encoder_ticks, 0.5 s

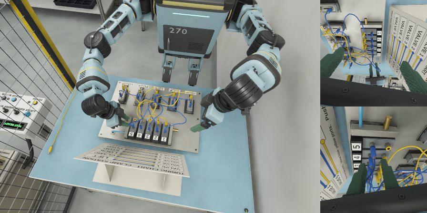R joints 93 33 -79 54 108 -86 -91, 590 -234 133, -16 46 -88, -94 -33 0, 28. L joints 116 10 -81 41 109 -96 -70, 619 75 341, -9 -37 -93, 97 -25 1, 110. Torso joints 475. Base. Camera 943 -26 911, -51 -7 -86, -15 99 1
3110,2420,1148,2657,3274,1071,1012,28,3367,2161,1124,2510,3289,960,1249,110,475,0,0,2048

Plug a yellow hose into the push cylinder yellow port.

3235,2538,1107,2865,3209,1056,1316,28,3366,2161,1123,2510,3289,961,1250,110,475,0,0,2048
